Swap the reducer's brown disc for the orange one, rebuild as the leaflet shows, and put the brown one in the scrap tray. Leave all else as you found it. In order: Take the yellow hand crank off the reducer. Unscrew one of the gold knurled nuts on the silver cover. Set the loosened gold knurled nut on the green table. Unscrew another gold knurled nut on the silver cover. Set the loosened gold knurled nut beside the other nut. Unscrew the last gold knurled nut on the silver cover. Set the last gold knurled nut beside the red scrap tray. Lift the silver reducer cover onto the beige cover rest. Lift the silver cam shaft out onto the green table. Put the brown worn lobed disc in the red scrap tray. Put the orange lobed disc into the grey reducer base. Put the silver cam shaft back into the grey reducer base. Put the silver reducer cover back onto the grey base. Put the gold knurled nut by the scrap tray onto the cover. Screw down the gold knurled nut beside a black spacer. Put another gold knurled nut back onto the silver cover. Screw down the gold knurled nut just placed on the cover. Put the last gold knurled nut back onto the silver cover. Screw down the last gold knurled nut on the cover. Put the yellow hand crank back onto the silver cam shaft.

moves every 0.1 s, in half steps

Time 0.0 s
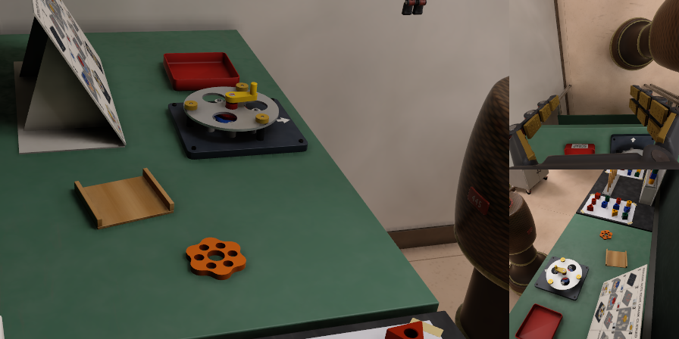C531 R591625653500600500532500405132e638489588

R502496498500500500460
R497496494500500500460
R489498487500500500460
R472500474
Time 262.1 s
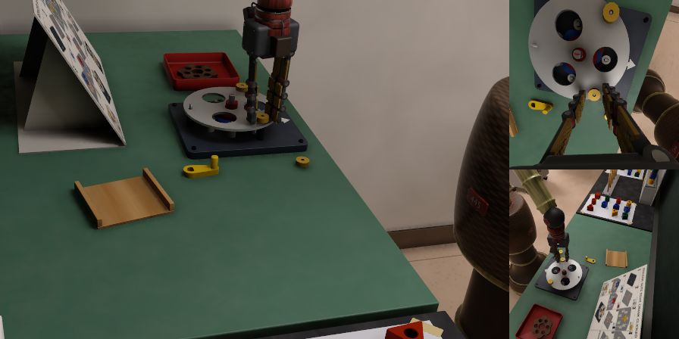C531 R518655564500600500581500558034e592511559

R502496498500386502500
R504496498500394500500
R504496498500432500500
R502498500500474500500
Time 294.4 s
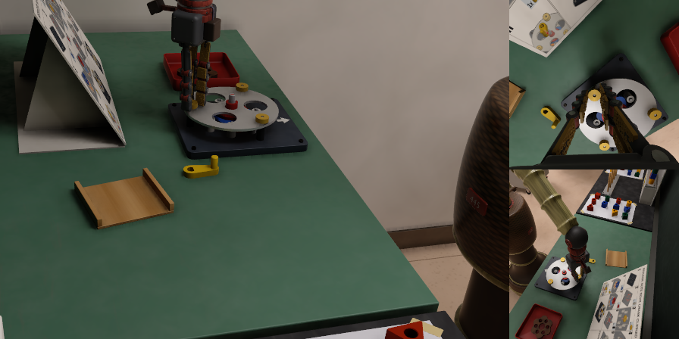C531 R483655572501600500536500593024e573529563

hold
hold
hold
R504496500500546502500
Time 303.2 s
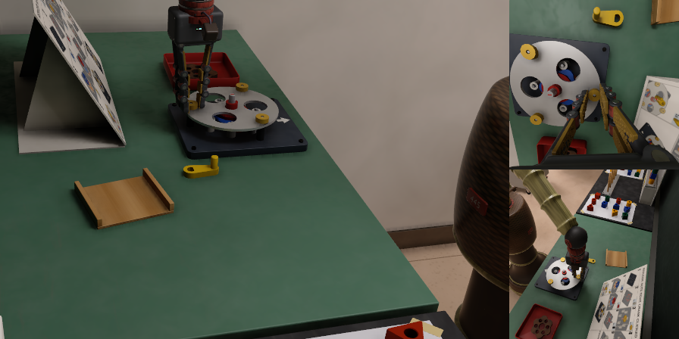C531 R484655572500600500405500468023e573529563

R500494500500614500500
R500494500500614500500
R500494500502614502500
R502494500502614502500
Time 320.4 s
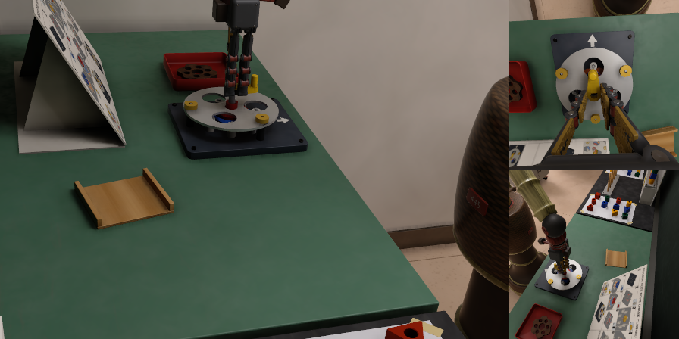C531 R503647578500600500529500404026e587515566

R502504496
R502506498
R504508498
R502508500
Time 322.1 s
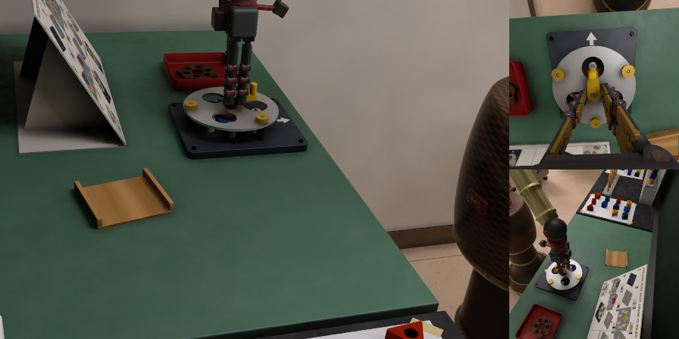C531 R503652577500600500528500404037e585517566

hold
hold
hold
hold
R504494498
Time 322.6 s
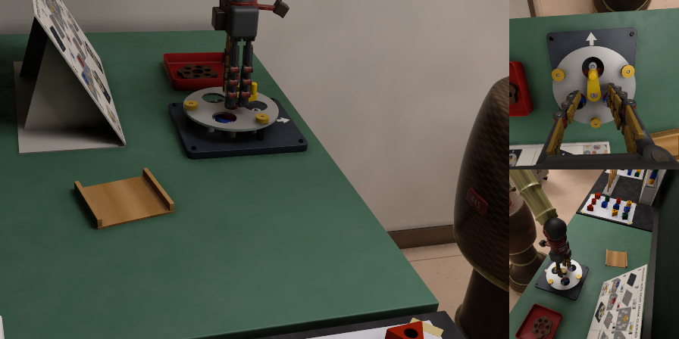C531 R503651578500600500528500404055e585517566

R504486498
R502474498
R502450498
R504430498
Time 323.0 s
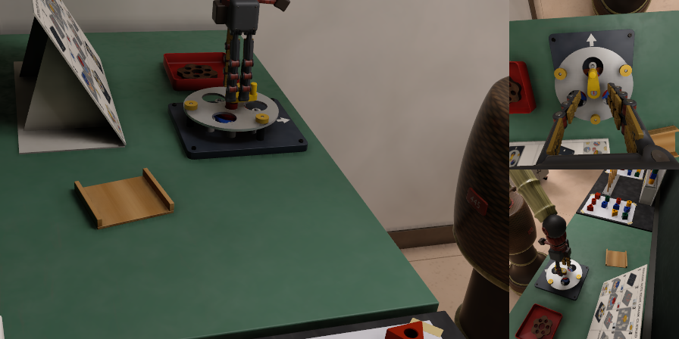C531 R503647577500600500528500404055e587514565

R512410497
R522402496
R529408494
R535426495
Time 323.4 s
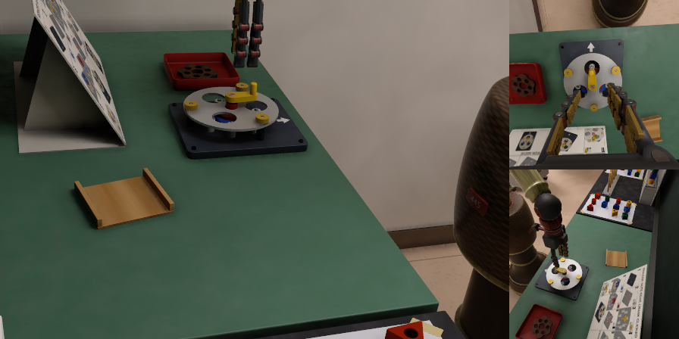C531 R507628577499600500528500404055e597504564

R528450496
R516468497
R508484497
hold
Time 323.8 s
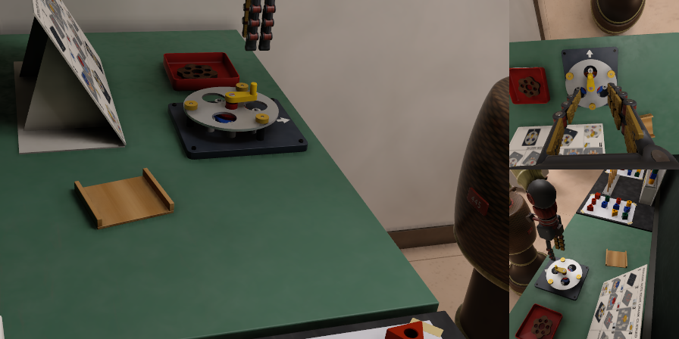C531 R510621576500600500528500404055e602500563

hold
hold
hold
hold
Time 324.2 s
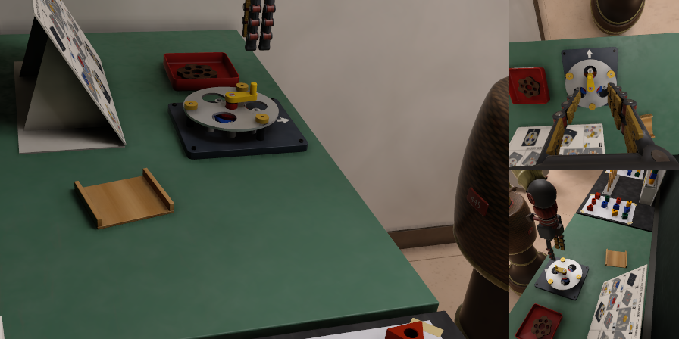C531 R510621576500600500528500404055e602500563

hold
hold
hold
hold
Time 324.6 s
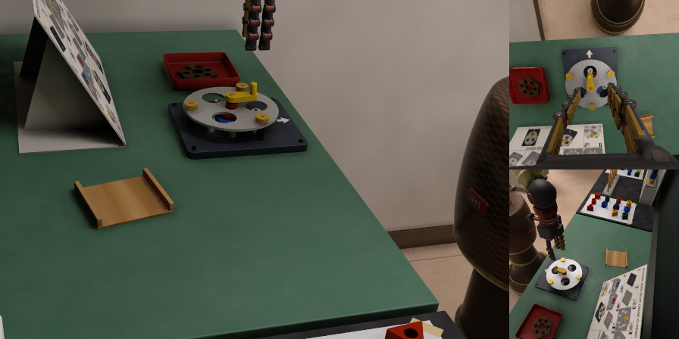C531 R510621576500600500528500404055e602500563

done
